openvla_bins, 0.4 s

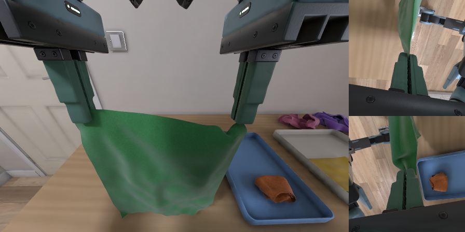R 92 -4 156, 0 91 41, -1 -41 91, 2. L -121 -5 155, 0 91 40, 1 40 -91, 2. Base. Head 0 32. Camera 1184, 0 -85 -53

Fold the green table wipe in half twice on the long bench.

133 128 125 130 128 128 0 125 134 128 131 128 128 1 128 128 128 128 128
